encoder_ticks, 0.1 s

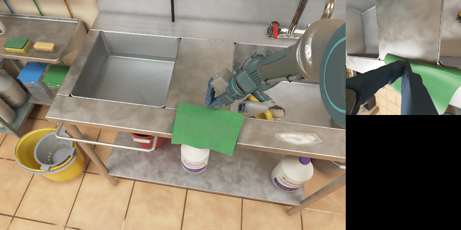R joints -11 47 96 -125 -32 -16, 644 228 940, 16 47 -87, -29 -81 -50, 0. Torso joints 263. Camera 162 234 1623, 52 13 -85, 17 -98 -4
1924,2588,3142,621,1682,1871,0,263

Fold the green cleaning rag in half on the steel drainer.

1929,2588,3147,627,1683,1859,0,263
